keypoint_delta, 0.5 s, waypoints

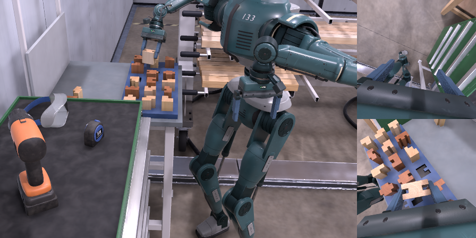R -106 702 1725, -20 82 -54, -94 -1 34, 58. L 254 592 1013, 0 100 0, -98 0 -20, 110. Base. Camera 825, 2 52 85, 100 -4 0

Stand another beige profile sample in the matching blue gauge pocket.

R570513523545500517546500465 L500500500 B500500500
